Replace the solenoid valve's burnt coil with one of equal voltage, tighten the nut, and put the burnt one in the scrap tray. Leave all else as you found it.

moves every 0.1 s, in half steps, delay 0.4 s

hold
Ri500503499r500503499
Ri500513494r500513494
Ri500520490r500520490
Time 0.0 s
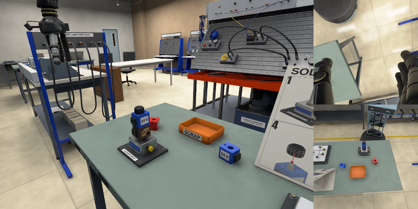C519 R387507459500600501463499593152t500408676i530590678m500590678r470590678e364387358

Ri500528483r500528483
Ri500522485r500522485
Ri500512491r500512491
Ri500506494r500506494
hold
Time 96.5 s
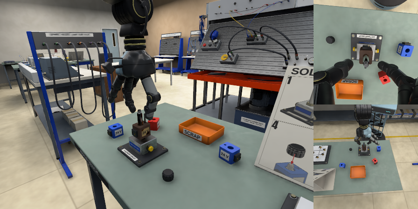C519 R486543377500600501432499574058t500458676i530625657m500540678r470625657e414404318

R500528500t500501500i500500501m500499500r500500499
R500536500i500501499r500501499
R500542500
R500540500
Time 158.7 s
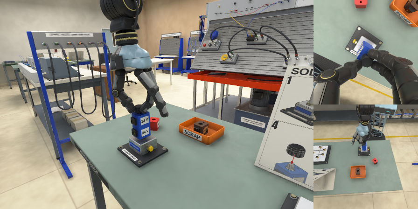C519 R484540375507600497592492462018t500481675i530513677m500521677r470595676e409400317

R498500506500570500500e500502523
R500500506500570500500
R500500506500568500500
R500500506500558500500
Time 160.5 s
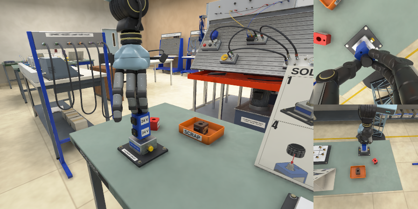C519 R483540378499600492494492400022t500478675i530515677m500524678r470595677e406400332

Rt500485501i500522500m500513500r500517490
Rt500490500i500512500m500507500r500515490
Rt500495500i500504500m500502500r500512491
R500500500500498500500m500498500r500511491
R499500498500482500500r500508493
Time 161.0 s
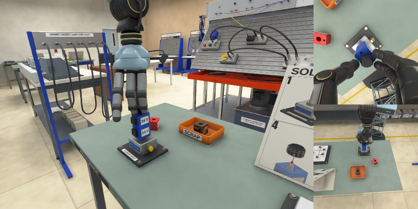C519 R483540378499600492494492400039t500470675i530527678m500532678r470607671e407400332

R499498496502460501500
R500498494504436501500e505498466
R503498490504418501500
R503500490504410501500
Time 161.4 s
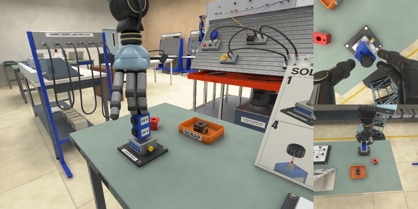C519 R483540378499600492496492400049t500463675i530535678m500536677r470621660e407400332

R502500492504408501500e513508452
R504500493503408503500e518512447
R508498492503408503500e522516450
R507498496501408502500e523518452
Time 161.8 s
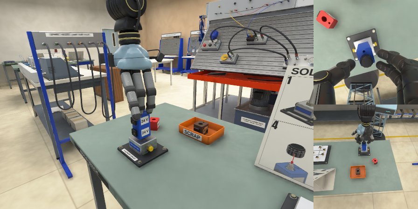C519 R483539377502600495545494411049t500463675i530535678m500535677r470624657e407400327

R507500498501410504500
R509500498501410504500
R511500499501408504500
R508498500499408502500e528528458
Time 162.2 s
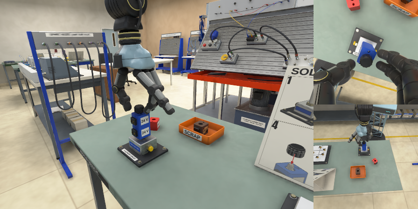C519 R484539376503600498587497451049t500463675i530535678m500535677r470625657e410402317

R508500500500408500500e528530456
R508502502500408500500e527530460
R505500505500410500500e526530464
R502500509500410500500
